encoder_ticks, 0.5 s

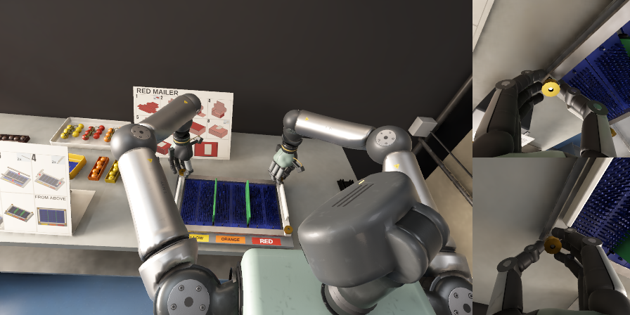R joints 113 2 -130 66 -65 40 32, 628 -66 44, -7 0 -100, -51 86 3, 23, tips 0 -19 145, 23 10 145, 0 22 148, -23 11 145. L joints 109 31 -123 65 -80 26 160, 632 329 44, -7 0 -100, -77 -64 5, 27, tips 0 22 145, 23 -18 147, 0 -22 147, -23 -19 146. Torso joints 671. Base. Camera -83 214 806, 73 -9 -68, -2 -99 11
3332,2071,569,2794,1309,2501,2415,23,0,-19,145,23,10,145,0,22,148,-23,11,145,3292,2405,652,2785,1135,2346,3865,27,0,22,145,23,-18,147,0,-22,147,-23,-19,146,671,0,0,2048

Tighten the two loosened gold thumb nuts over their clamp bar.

3332,2070,568,2792,1309,2501,2414,9,0,-13,143,23,10,145,0,12,145,-23,10,145,3327,2390,572,2810,1192,2394,3473,7,0,-13,126,23,2,139,0,0,139,-23,-1,139,671,0,0,2048
